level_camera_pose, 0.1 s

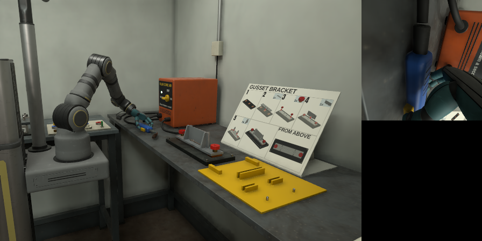R -182 323 1336, 38 62 -68, 82 11 56, 50, tips 13 4 105, 17 67 106, 4 66 105. Base. Camera 336, 0 21 98, 100 -1 0
R454581584538562432582511556050t500500500i500500500m500500500 B500500500

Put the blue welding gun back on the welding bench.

R454581584538562432582511556071t499491499i501514499m500513500
